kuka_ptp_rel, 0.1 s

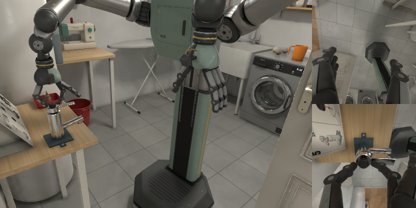R joints 109 24 -126 80 -65 22 -32, 620 -205 177, 0 0 -100, -100 7 0, 34, tips 0 -26 144, 23 102 129, 0 25 147, -23 102 129. L joints 153 55 -141 124 -77 29 -123, 422 333 332, 0 0 -100, 0 -100 0, 126, tips 0 76 145, 23 -74 147, 0 -74 147, -23 -74 147. Torso joints 780. Base. Camera 913 622 573, -67 -60 -44, -68 73 5

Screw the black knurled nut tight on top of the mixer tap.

R: PTP_REL {A1 -0.67, A2 0.30, A3 1.06, A4 -0.63, A5 -0.99, A6 -0.09, A7 -11.79}
R: GRIP(33.3)
L: PTP_REL {A1 -0.05, A2 -0.03, A3 0.01, A4 0.01, A5 0.04, A6 -0.03, A7 0.04}
